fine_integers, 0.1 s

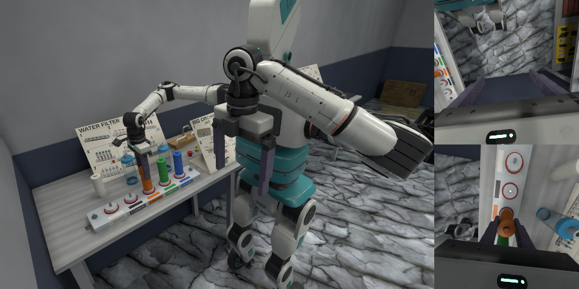R 439 -365 925, 0 0 -100, 0 -100 0, 41. L 406 170 1186, 0 0 -100, 0 100 0, 128. Base. Camera 739 470 1516, -58 -66 -48, -74 67 -2
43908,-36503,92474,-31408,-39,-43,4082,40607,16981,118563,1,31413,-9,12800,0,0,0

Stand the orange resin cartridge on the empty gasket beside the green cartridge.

43833,-36509,92187,-31415,-43,-38,3085,40603,16983,118563,1,31417,-8,12800,0,-2,0
